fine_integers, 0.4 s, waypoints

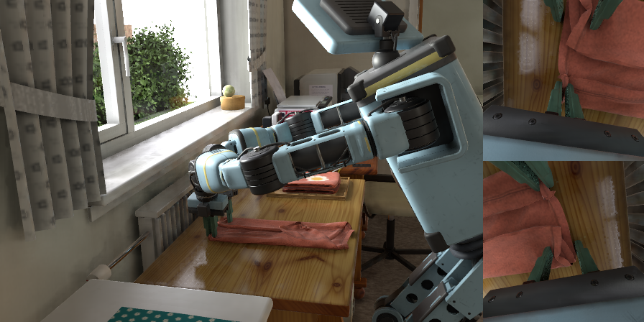R 612 -57 19, -11 15 -98, 99 -6 -12, 41. L 611 51 17, 1 -15 -99, -100 6 -2, 7. Base. Camera 123 1335 586, 28 -93 -25, -96 -27 -5
61179,-5709,1886,-21583,-20217,-267,4082,61107,5125,1733,20837,-22070,1789,734,0,0,0

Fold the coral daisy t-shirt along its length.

61209,-5784,1311,-21540,-20161,-136,4081,60961,5178,1336,20828,-22063,1684,497,8,-4,0
